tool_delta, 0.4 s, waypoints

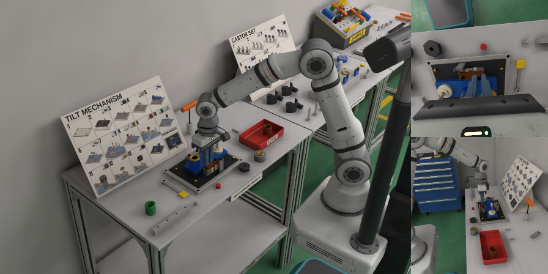R 6 1005 1309, 0 100 0, -68 0 -74, 8. Camera 1081, 0 57 82, 100 0 0

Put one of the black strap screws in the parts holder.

R513540455500500500492
